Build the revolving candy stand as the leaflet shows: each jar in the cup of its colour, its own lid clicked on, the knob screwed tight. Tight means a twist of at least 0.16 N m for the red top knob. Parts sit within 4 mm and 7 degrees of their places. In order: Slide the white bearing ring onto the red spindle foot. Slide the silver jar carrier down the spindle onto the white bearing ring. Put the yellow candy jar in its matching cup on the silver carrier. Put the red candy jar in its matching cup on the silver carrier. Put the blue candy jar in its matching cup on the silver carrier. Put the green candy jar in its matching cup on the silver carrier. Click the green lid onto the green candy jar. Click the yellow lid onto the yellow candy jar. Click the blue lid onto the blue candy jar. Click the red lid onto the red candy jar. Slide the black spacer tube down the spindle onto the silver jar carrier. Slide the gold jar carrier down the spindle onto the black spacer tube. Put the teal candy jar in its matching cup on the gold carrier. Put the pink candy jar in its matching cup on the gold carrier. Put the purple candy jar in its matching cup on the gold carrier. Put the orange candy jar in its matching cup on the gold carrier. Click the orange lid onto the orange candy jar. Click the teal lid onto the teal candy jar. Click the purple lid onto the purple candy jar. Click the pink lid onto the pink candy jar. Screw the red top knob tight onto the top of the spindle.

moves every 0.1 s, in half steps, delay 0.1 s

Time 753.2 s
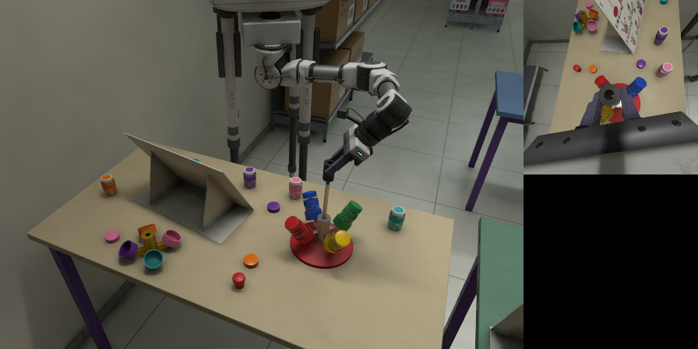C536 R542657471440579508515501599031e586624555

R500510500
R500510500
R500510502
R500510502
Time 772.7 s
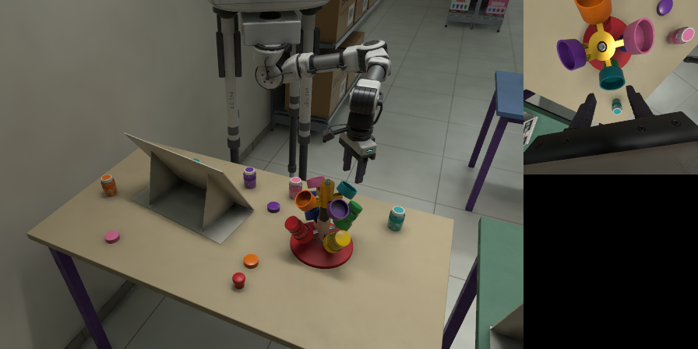C536 R564668478500600499464501593057e587611564

R609562538
R605568534
R600572531502498498500
R596576529
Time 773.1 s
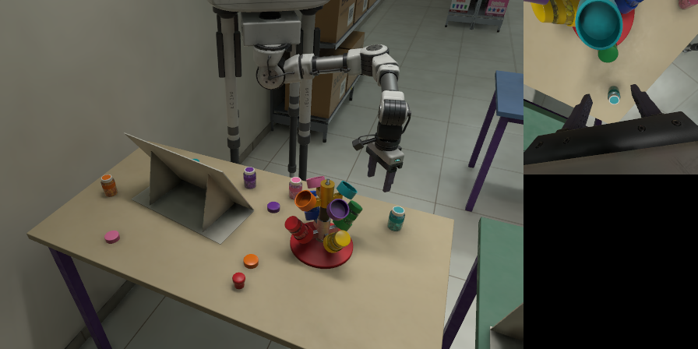C536 R588682485500600499464500593069e593620576

R590580528
R581588525
R561578519
R531558510
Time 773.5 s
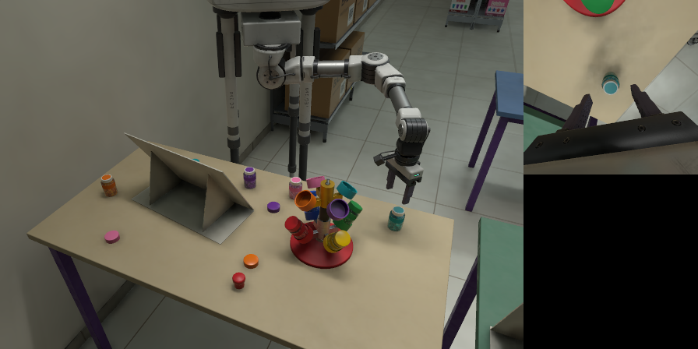C536 R605699490500600500464500593069e594629579

R510536503
R502522500
R502512500
hold
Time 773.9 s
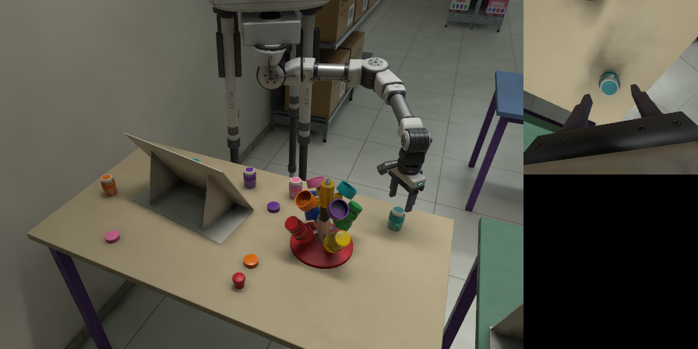C536 R606705491500600500464500593069e595631579

R500500500
hold
hold
hold
R500520498
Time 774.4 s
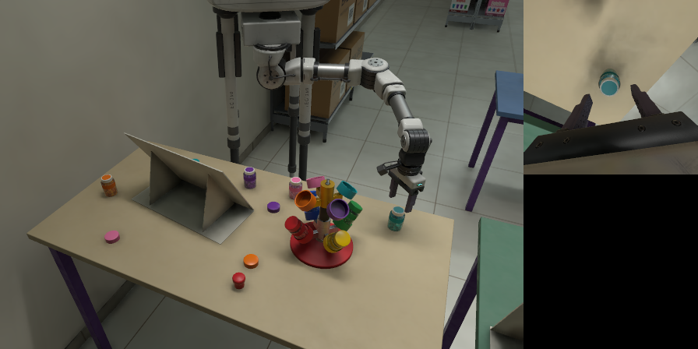C536 R606705491501600500464500593069e595632579

R500542498
R500562498
R500566500
R500556500
